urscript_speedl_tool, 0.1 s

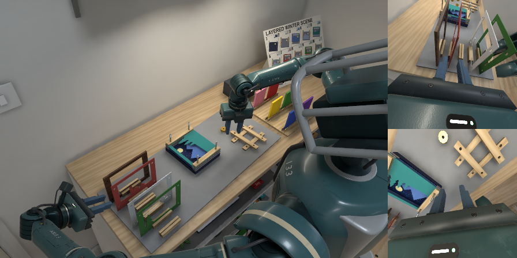R 172 773 809, -1 100 0, 99 1 17, 34. L -252 791 497, 61 48 62, 71 0 -70, 24. Base. Camera 1694, 2 69 72, 100 -3 0

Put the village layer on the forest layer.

speedl(in_tool([0.034, 0.072, 0.005, -0.06, -0.05, -0.60]), a=5) # right
rq_move(177) # right
speedl(in_tool([0.000, 0.000, 0.000, 0.00, 0.00, 0.00]), a=5) # left
rq_move(200) # left
set_base([0.000, 0.000, 0.00])
